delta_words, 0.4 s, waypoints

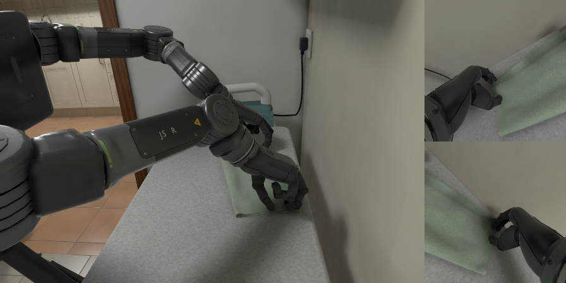R 98 359 473, 7 100 0, 99 -7 10, 20, tips 15 35 124, 21 70 126, 4 69 125, -10 41 62, -21 40 56. L 76 359 719, 6 100 0, -99 6 -9, 42, tips 15 -31 124, 21 -88 125, 4 -88 125, -10 -40 66, -21 -39 60. Camera 1254, -3 42 91, 100 7 0

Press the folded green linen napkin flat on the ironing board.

R right 1 tipright 1 open 9t500499500i499509500m500508501r500499500l501500499 L down 2 away 1 tipaway 0 close 1t501500500i500500500m500501500r500500500l500499499
